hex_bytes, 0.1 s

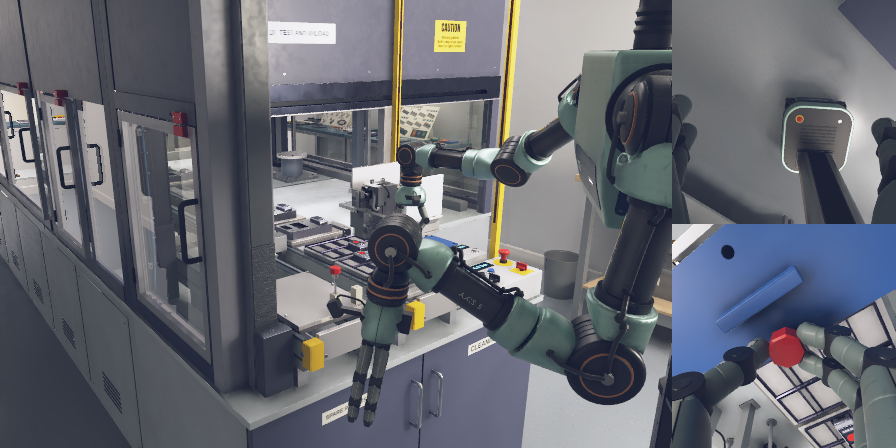R 215 512 1613, 0 100 0, -99 0 -14, 18, tips 0 -18 145, 12 17 146, -12 17 147. L 54 488 772, -13 99 3, 25 0 97, 126, tips 0 75 145, 12 -74 147, -12 -74 147. Base. Camera 798, 0 29 96, 100 0 0

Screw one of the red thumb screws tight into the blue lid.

80D8068018027FFA8FF90800800800800800800800800800800800800800800800000800800800800800800800800800800800800
